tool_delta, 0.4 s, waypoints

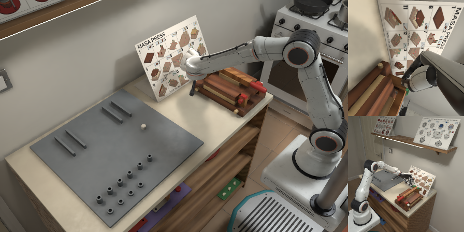R 147 938 1266, 61 56 57, -73 10 68, 0, tips 21 58 176, 24 73 178, 9 62 98, -14 57 87, -30 57 79. Base. Camera 1070, 0 71 71, 100 -1 0

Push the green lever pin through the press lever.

R495500506501500500500t503524490i505475489m500500494r500501494l500502495 B500499500
